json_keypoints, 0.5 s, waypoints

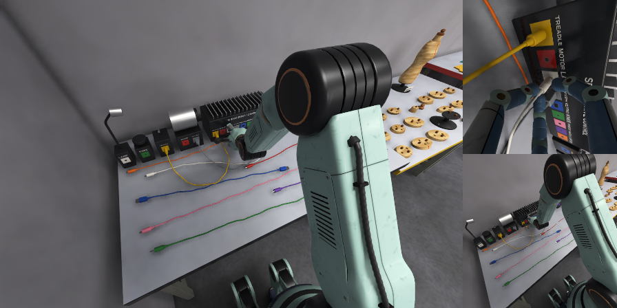R 610 -45 49, 85 -9 -52, 34 -66 67, 15, tips 0 -10 147, 23 14 147, -9 5 146. Base. Camera 53 181 593, 62 -24 -75, -37 -93 0
{"arm": {"points": [507.9, -34.6, 111.2, 603.8, -33.2, 36.9, 615.8, -56.5, 60.4], "thumb": [0.0, -9.9, 147.2], "index": [23.2, 13.5, 147.0], "middle": [-9.0, 4.5, 146.3]}, "base": [0.0, 0.0, 0.000]}

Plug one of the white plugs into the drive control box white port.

{"arm": {"points": [508.4, -35.0, 111.0, 606.9, -38.6, 41.8, 613.8, -52.0, 55.2], "thumb": [0.0, -2.5, 145.4], "index": [15.2, 8.5, 147.0], "middle": [-2.4, 3.2, 146.4]}}
